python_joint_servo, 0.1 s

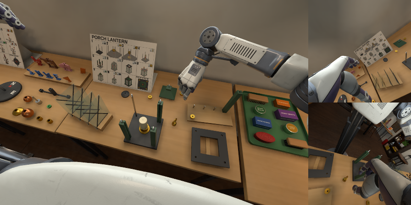R joints 85 18 -93 70 123 -92 -102, 512 -43 995, 1 -1 -100, -89 46 -1, 23, tips 15 21 124, 15 73 126, 7 44 74, -10 40 66, -22 39 60. L joints -3 78 58 114 89 -109 15, 358 486 1268, 0 0 -100, -100 0 0, 96, tips 15 12 123, 21 -106 124, 4 -106 125, -13 -107 122, -28 -104 102. Torso joints 754. Base. Head 14 55. Camera 120 18 1455, 56 14 -82, 24 -97 0
right.servo_j([1.484, 0.320, -1.623, 1.219, 2.139, -1.607, -1.784])
right.gripper.move(0.023)
right.move_thumb(0.015, 0.021, 0.124)
right.move_index(0.015, 0.073, 0.126)
right.move_middle(0.007, 0.044, 0.074)
right.move_ring(-0.010, 0.040, 0.066)
right.move_little(-0.022, 0.039, 0.060)
left.servo_j([-0.060, 1.368, 1.008, 1.998, 1.549, -1.898, 0.269])
left.gripper.move(0.096)
left.move_thumb(0.015, 0.012, 0.123)
left.move_index(0.021, -0.106, 0.124)
left.move_middle(0.004, -0.106, 0.125)
left.move_ring(-0.013, -0.107, 0.122)
left.move_little(-0.028, -0.104, 0.102)
torso.move(0.754)
base.move(0.000, 0.000, 0.000)
head.move(0.240, 0.961)

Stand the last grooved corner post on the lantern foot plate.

right.servo_j([1.484, 0.428, -1.618, 1.224, 2.154, -1.567, -1.736])
right.move_middle(0.007, 0.043, 0.073)
right.move_little(-0.021, 0.039, 0.059)
left.servo_j([-0.059, 1.373, 1.008, 1.995, 1.552, -1.899, 0.269])
torso.move(0.753)
